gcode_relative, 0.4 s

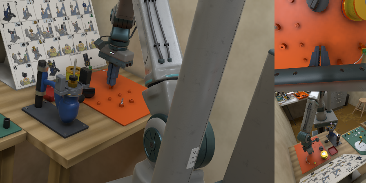R 592 -199 37, 0 0 -100, 95 31 0, 3. Camera -370 492 564, 69 -59 -42, -56 -80 19

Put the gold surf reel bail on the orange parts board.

G91 G1 X0.0 Y0.0 Z-1.1 A0.3 B0.4 C0.0 S18.3
